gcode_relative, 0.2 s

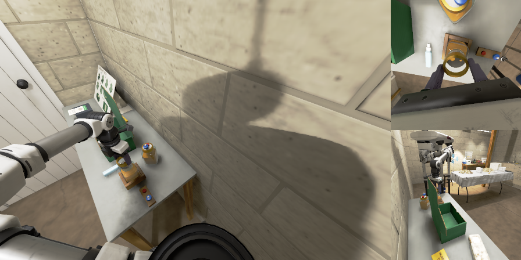R 602 369 158, 0 0 -100, -30 -96 0, 58. Base. Camera 252 8 698, 73 7 -68, 9 -100 0

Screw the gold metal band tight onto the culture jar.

G91 G1 X-0.8 Y-2.1 Z-13.1 A0.0 B0.0 C0.0 S52.7
